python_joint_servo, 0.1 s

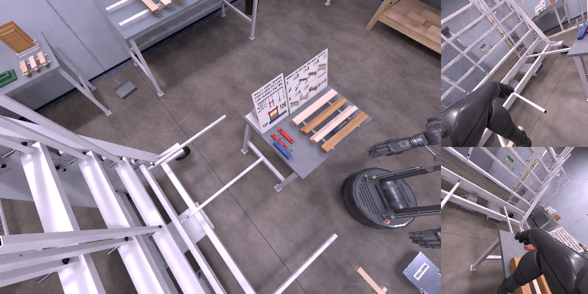R joints 8 19 -15 120 3 -74 23, 466 -199 243, 24 0 -97, 97 0 24, 96, tips 15 -12 123, 21 106 124, 4 106 125, -13 107 122, -28 104 102. L joints 5 10 -9 122 1 -74 13, 458 199 243, 25 0 -97, -97 0 -25, 96, tips 15 12 123, 21 -106 124, 4 -106 125, -13 -107 122, -28 -104 102. Torso joints 391. Base. Camera 1335 36 1255, 0 -38 -92, -99 13 -6
right.servo_j([0.137, 0.334, -0.263, 2.100, 0.055, -1.288, 0.401])
right.gripper.move(0.096)
right.move_thumb(0.015, -0.012, 0.123)
right.move_index(0.021, 0.106, 0.124)
right.move_middle(0.004, 0.106, 0.125)
right.move_ring(-0.013, 0.107, 0.122)
right.move_little(-0.028, 0.104, 0.102)
left.servo_j([0.080, 0.183, -0.149, 2.127, 0.019, -1.295, 0.227])
left.gripper.move(0.096)
left.move_thumb(0.015, 0.012, 0.123)
left.move_index(0.021, -0.106, 0.124)
left.move_middle(0.004, -0.106, 0.125)
left.move_ring(-0.013, -0.107, 0.122)
left.move_little(-0.028, -0.104, 0.102)
torso.move(0.391)
base.move(0.000, 0.000, 0.000)

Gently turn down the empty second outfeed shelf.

right.servo_j([0.139, 0.332, -0.265, 2.099, 0.053, -1.289, 0.401])
left.servo_j([0.081, 0.184, -0.147, 2.125, 0.021, -1.293, 0.227])
base.move(0.001, 0.002, -0.004)
